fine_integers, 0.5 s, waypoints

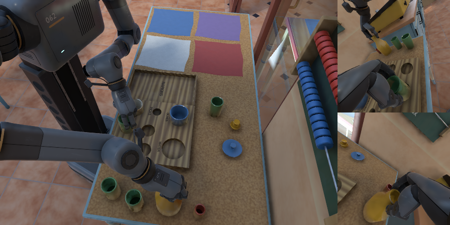R 612 -239 152, 0 0 -100, 97 24 0, 33, tips 17 21 123, 26 72 125, 6 70 124, -13 42 57. L 327 -71 80, -1 -1 -100, -88 48 1, 44, tips 17 -15 124, 26 -75 125, 6 -75 124, -14 -43 56. Base. Camera 719 -433 836, -29 51 -81, 87 49 0
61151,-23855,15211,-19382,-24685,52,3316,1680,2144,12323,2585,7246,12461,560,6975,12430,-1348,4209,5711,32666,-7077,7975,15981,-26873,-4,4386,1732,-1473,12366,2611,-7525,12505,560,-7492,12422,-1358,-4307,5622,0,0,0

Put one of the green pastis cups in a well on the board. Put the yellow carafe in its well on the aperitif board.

61123,-23866,15256,-19384,-24689,44,1823,1877,4209,11828,2485,6046,12182,560,5983,12118,-1324,4129,5755,32678,-7086,7663,15981,-26877,1,4849,1685,-1312,12362,2619,-7815,12516,560,-7788,12447,-1348,-4312,5614,8,0,2
